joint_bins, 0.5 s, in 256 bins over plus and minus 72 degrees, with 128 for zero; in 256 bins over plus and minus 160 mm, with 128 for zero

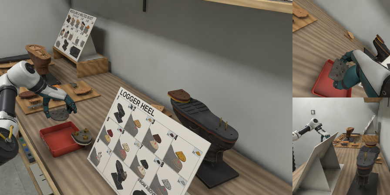R joints -8 34 123 -1 -95 67, 364 -426 116, 1 -2 -100, 55 -83 2, 67, tips 13 6 125, 22 88 126, 4 88 126, -13 107 122, -28 104 102. Torso joints 405. Base. Camera -576 -770 658, 90 -1 -44, 1 -100 4

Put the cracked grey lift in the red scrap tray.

127 122 128 123 129 126 137 128 128 128 128 128 128 128 128 128 128 128 128 128 128 128 128 128 128 128
